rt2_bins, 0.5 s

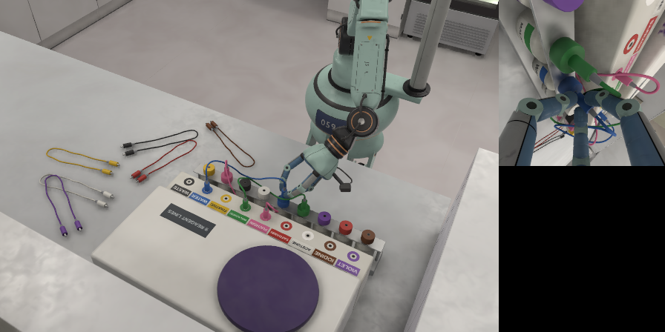R 593 68 127, 59 -45 -67, 53 -41 75, 11, tips 0 -15 146, 12 6 147, -12 5 146. Base. Camera 1360 392 1027, -62 -35 -70, -50 86 1

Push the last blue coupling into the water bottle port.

0 128 128 128 128 128 128 219 128 128 128 141 133 132 115 132 132 128 128 128
